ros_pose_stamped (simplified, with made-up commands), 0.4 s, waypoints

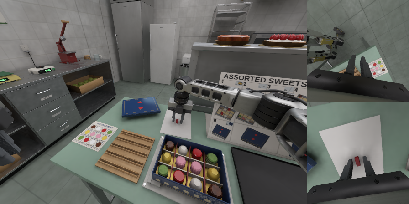R 550 -182 875, 0 0 -100, -37 -93 0, 30. L 308 310 1032, 0 0 -100, 94 34 0, 16. Base. Camera 129 -9 1269, 84 -9 -54, -10 -99 0
right_pose: {position: {x: 0.5501, y: -0.1821, z: 0.8750}, orientation: {x: -0.982, y: 0.189, z: 0.002, w: 0.001}}
right_gripper: {position: 0.0303}
left_pose: {position: {x: 0.3076, y: 0.3102, z: 1.0317}, orientation: {x: 0.573, y: 0.820, z: -0.001, w: 0.003}}
left_gripper: {position: 0.0159}
base: {forward: 0.0000, left: 0.0000, turn_left: 0.000}

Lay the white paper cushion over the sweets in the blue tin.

right_pose: {position: {x: 0.5502, y: -0.1822, z: 0.8745}, orientation: {x: -0.982, y: 0.189, z: 0.002, w: 0.002}}
right_gripper: {position: 0.0073}
left_pose: {position: {x: 0.3078, y: 0.3101, z: 1.0317}, orientation: {x: 0.573, y: 0.820, z: -0.001, w: 0.002}}
